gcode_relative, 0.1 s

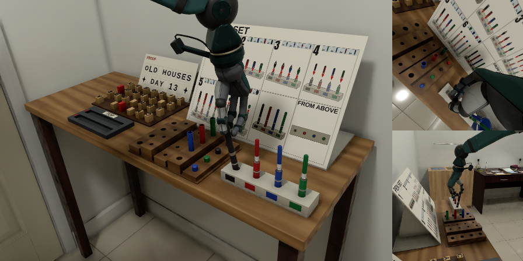R 643 -191 928, -38 -31 -87, 82 31 -47, 12, tips 14 31 124, 24 58 125, 6 60 126. Camera 322 -692 1257, 39 78 -48, 88 -48 -7

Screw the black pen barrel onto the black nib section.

G91 G1 X-0.4 Y-0.4 Z0.1 A0.7 B-0.2 C-4.1 S0.0
M100 (thumb) 1.9 0.4 -0.1
M100 (middle) -0.1 -0.6 -0.9
